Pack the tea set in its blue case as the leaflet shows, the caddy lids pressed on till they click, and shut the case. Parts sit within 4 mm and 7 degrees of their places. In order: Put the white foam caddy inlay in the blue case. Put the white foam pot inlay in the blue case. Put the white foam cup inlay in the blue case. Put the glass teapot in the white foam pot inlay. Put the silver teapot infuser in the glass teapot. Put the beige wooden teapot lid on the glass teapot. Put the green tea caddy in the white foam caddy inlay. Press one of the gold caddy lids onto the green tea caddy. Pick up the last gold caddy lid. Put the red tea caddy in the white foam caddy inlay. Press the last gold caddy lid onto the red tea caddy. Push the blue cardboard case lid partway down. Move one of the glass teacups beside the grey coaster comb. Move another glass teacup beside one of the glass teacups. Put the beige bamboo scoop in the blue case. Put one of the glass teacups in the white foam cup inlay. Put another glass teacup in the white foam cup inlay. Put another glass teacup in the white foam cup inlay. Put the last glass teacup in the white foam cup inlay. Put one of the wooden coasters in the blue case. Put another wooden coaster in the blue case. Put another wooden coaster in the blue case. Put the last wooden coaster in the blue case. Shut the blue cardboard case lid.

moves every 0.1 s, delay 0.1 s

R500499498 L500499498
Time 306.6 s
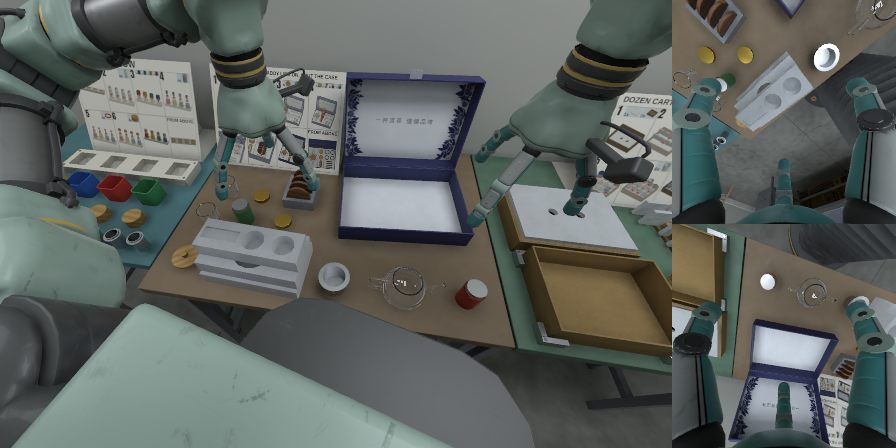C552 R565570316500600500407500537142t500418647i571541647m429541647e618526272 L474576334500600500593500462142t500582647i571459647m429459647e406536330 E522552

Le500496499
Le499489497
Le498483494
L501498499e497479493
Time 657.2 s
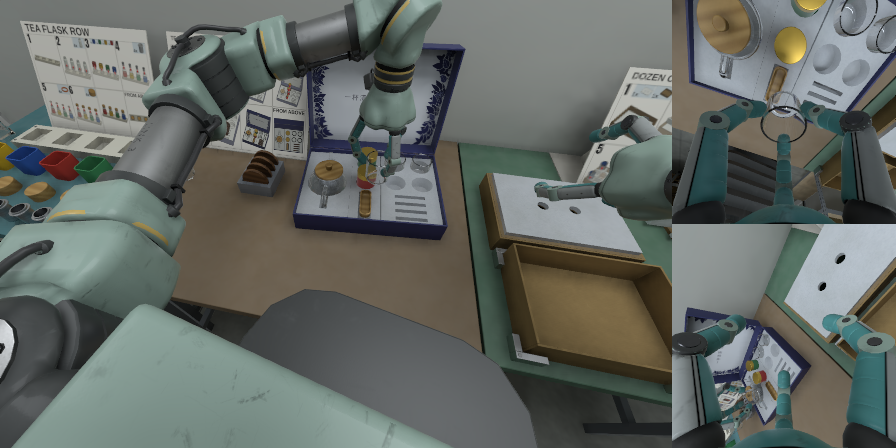C552 R596570323516563576484578439095t500444647i549528647m452528647e638524232 L526587355500600500570500571045t500530647i527485646m473484646e456544345 E522552

L554503513
L552506518
L548513523
L544520526
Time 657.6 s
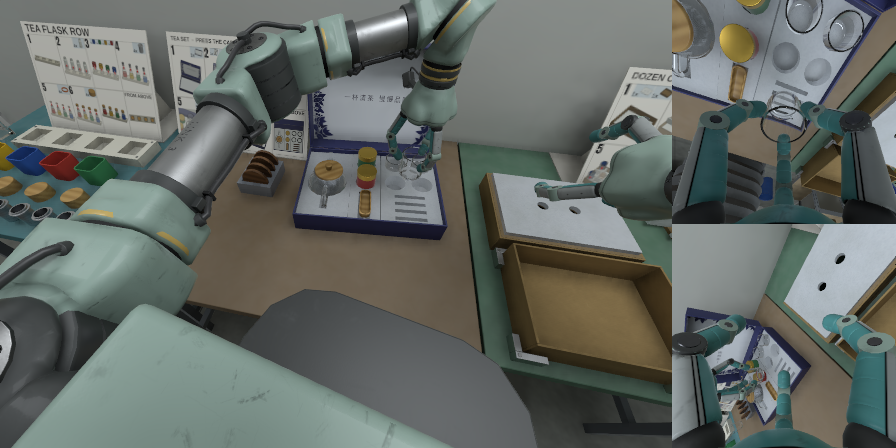C552 R596570323516563576484578439095t500444647i549528647m452528647e638524232 L545589360500600499570501571045t500530647i527485646m473484646e476543342 E522552

L534528524
L521534520
L509534514
L502529509
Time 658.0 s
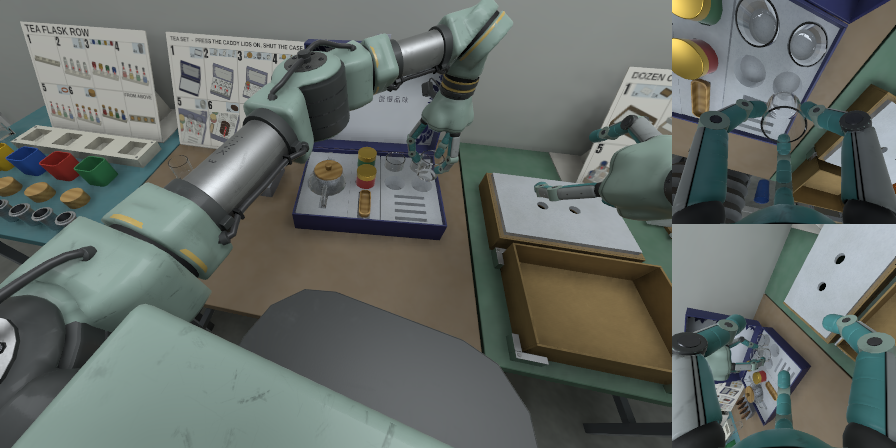C552 R596570323516563576484578439095t500444647i549528647m452528647e638524232 L556599368500600499570501571045t500530647i527485646m473484646e493546335 E522552

L499519505
hold
hold
hold
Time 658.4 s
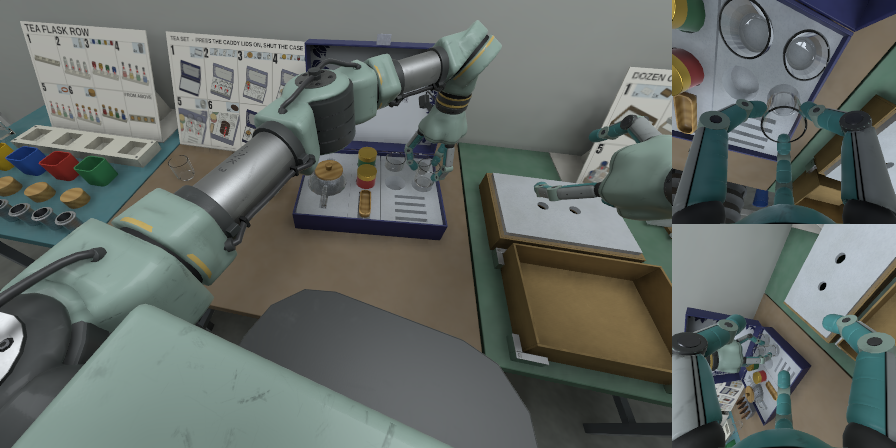C552 R596570323516563576484578439095t500444647i549528647m452528647e638524232 L557605370500600500570500571045t500530647i527485646m473484646e496550334 E522552

hold
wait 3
L497499498
Re499501502 L496499498e503505499
hold
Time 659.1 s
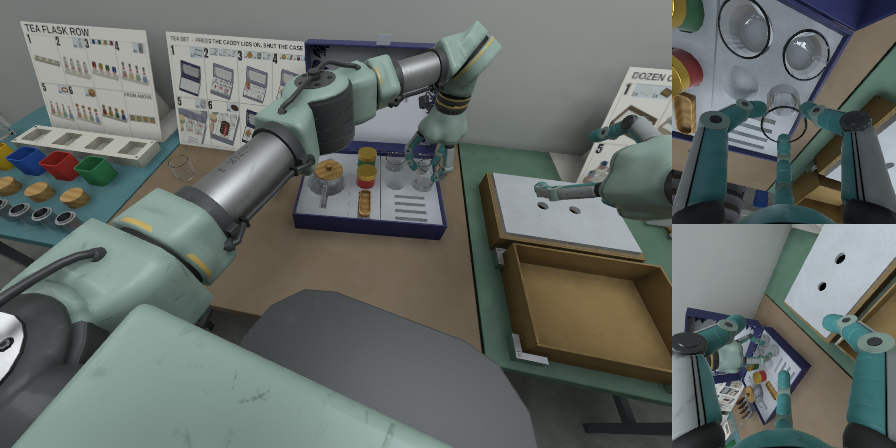C552 R596570323516563576484578439095t500444647i549528647m452528647e638524232 L557606370500600500570500571045t500530647i527485646m473484646e496551334 E522552

hold
hold
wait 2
L498500499t500491497m509507497
L498502500
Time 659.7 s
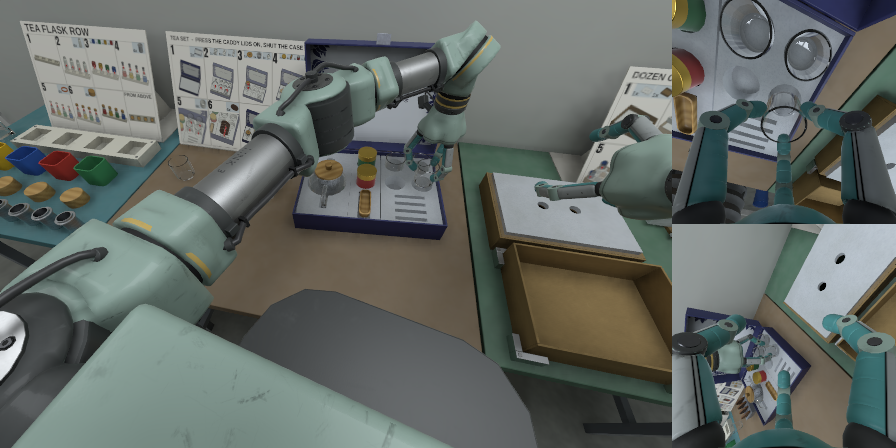C552 R596569323516563576484578439095t500444647i549528647m452528647e638524232 L557605370500600500570500571045t500530647i527485646m473484646e495551335 E522552

L499504501
L499505500
L499505499
L498506499
